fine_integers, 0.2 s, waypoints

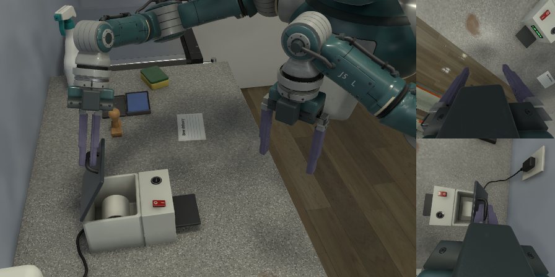R 470 -329 1113, 46 20 -86, 70 -69 21, 8. L 295 -2 1156, 0 0 -100, 0 -100 0, 80. Camera 838 197 1647, -64 -44 -63, -56 83 0
47028,-32923,111288,27633,12413,8182,760,29525,-226,115644,31412,-4,-7,8000

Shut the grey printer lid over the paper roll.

45790,-31566,110472,27643,12139,8305,517,29537,-222,115641,31415,-5,0,8000
